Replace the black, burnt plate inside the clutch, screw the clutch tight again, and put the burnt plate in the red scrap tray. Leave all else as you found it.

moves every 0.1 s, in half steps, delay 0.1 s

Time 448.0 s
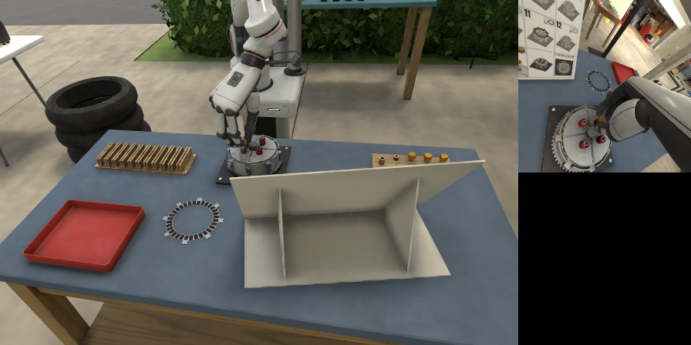C540 R482630448501600499424500435010t521551677i535582678m509581677r486561579l469559572e487516563

R501500498501602502500
R499500498502606501500
R499500498502608499500
R499500498502608499500
R497500497502608499500
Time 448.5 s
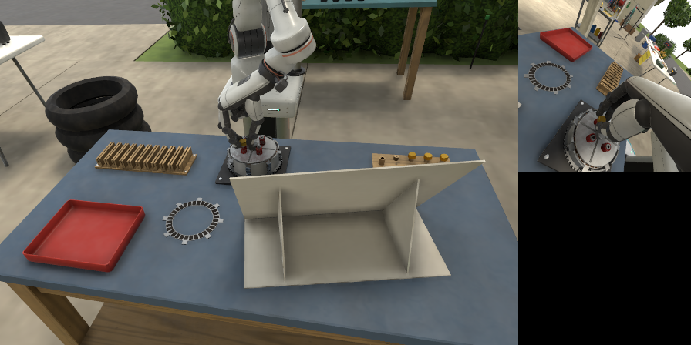C540 R482630447500600498404500526010t521550677i534581678m509581677r486561579l469559572e494523536

R496500499502610499500
R496500499501610498500
R496500499501610498500t505514496i497490496m500497499
R494500500499606496500
R494500500499608496500
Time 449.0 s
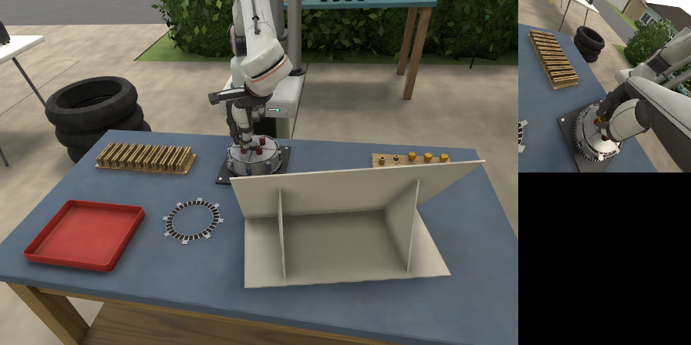C540 R482630447498600500473500596010t521550677i534582678m509581677r486561579l469559572e490536515

R496498501499608496500
R495498503499602498500
R495498503497576497500
R496498501497538495500
R498498501495510494500
